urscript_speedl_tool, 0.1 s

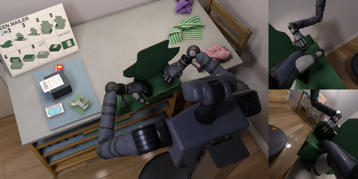R 222 1489 949, -6 100 -3, -88 -7 -48, 41, tips 15 19 125, 21 75 125, 4 75 126, -13 75 121, -28 79 110. L 40 1501 853, 28 96 6, -87 28 -40, 0, tips 88 -67 85, 21 -82 126, 9 -75 121, -13 -80 121, -33 -82 110. Base. Camera 2307, 0 86 52, 100 0 0

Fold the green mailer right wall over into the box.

speedl(in_tool([-0.007, -0.008, -0.003, 0.01, 0.03, 0.00]), a=5) # right
rq_move(168) # right
set_thumb([0.001, 0.023, 0.000]) # right
set_index([0.000, -0.023, 0.000]) # right
set_middle([0.000, -0.026, 0.000]) # right
set_ring([0.000, -0.026, 0.000]) # right
set_little([0.000, -0.011, 0.000]) # right
speedl(in_tool([0.000, 0.000, 0.000, 0.00, 0.00, 0.00]), a=5) # left
rq_move(255) # left
set_thumb([0.000, 0.000, 0.000]) # left
set_index([0.000, 0.000, 0.000]) # left
set_middle([0.000, 0.000, 0.000]) # left
set_ring([0.000, 0.000, 0.000]) # left
set_little([0.000, 0.000, 0.000]) # left
set_base([0.000, 0.000, 0.00])
